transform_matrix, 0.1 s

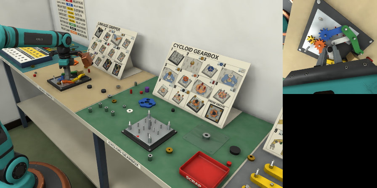R 567 29 888, 0 0 -100, 90 44 0, 20. Base. Camera -370 -927 1498, 77 39 -50, 45 -89 0
matrix: -0.437 0.900 -0.003 0.567 0.900 0.437 0.002 0.029 0.003 -0.002 -1.000 0.888; gripper: 0.020
base: 0.000 0.000 0.000

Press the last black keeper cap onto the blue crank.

matrix: -0.437 0.900 -0.003 0.566 0.900 0.437 0.001 0.030 0.002 -0.002 -1.000 0.892; gripper: 0.030
